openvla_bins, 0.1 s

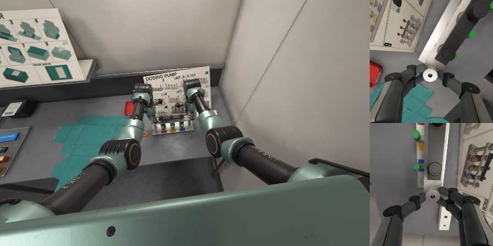R 33 -44 847, 0 54 84, -23 -82 52, 20, tips 0 -18 145, 12 22 147, -12 17 146. L -190 -19 832, 0 54 84, 58 69 -44, 21, tips 0 19 145, 12 -18 147, -12 -20 147. Base. Head -7 57. Camera 806, 0 -54 -84

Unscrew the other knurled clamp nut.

128 128 128 128 113 105 12 128 128 128 128 128 128 128 127 128 128 128 128 128 113 105 12 128 128 128 128 128 128 128 128 128 128 128 128 128 128
